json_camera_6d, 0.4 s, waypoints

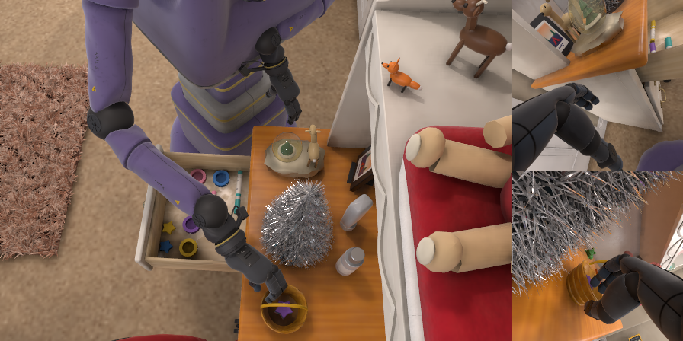R 18 248 815, 13 86 50, 77 23 -59, 23, tips 17 20 105, 26 60 106, 7 60 106. L 70 -180 1110, -5 36 93, -66 -71 24, 83, tips 17 11 104, 26 -92 107, 7 -92 107. Camera 1657, 0 -41 -91
{"right": {"position": [0.018, 0.248, 0.815], "rotation": [0.622, -0.463, 0.631, 0.773, 0.233, -0.591], "gripper": 0.023, "thumb": [0.017, 0.020, 0.105], "index": [0.026, 0.060, 0.106], "middle": [0.007, 0.060, 0.106]}, "left": {"position": [0.070, -0.180, 1.110], "rotation": [-0.747, 0.607, -0.272, -0.663, -0.708, 0.241], "gripper": 0.083, "thumb": [0.017, 0.011, 0.104], "index": [0.026, -0.092, 0.107], "middle": [0.007, -0.092, 0.107]}}

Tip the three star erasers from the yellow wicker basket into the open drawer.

{"right": {"position": [0.018, 0.262, 0.828], "rotation": [0.622, -0.465, 0.629, 0.773, 0.238, -0.588], "gripper": 0.023, "thumb": [0.016, 0.021, 0.105], "index": [0.026, 0.060, 0.107], "middle": [0.007, 0.060, 0.107]}, "left": {"position": [0.070, -0.180, 1.109], "rotation": [-0.747, 0.607, -0.272, -0.663, -0.709, 0.241], "gripper": 0.083, "thumb": [0.017, 0.011, 0.104], "index": [0.026, -0.092, 0.107], "middle": [0.007, -0.092, 0.107]}}
